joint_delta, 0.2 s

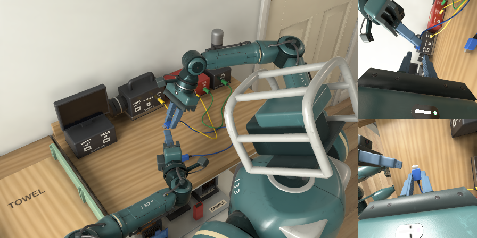R joints 117 49 -105 105 116 -68 -19, 467 -135 146, 13 40 -91, 95 -31 0, 20. L joints 83 28 -103 129 -20 -60 10, 435 -76 139, 73 -69 0, 0 0 -100, 30. Torso joints 253. Base. Camera -124 591 988, 46 -59 -66, -80 -60 -1

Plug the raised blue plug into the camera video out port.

R504502494498486506538480 L528508511510571510493504 B500500500
